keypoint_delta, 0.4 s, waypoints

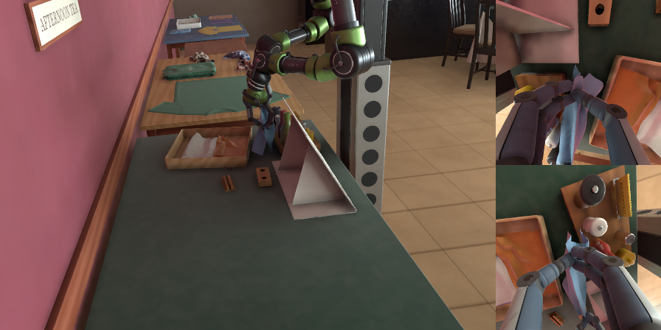R 27 584 1803, 18 98 0, 98 -18 -9, 0, tips 0 -14 144, 12 -2 144, -12 -3 145. L 12 602 1614, 18 98 0, -98 18 1, 0, tips 0 0 143, 12 -16 144, -12 -11 146. Base. Camera 743, -3 42 90, 100 7 0

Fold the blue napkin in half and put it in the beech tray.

R499501500500500500500500500t500514494i500491495m500489494 L500501500498501500498501500t500486492i500504499m500517493 B500500500
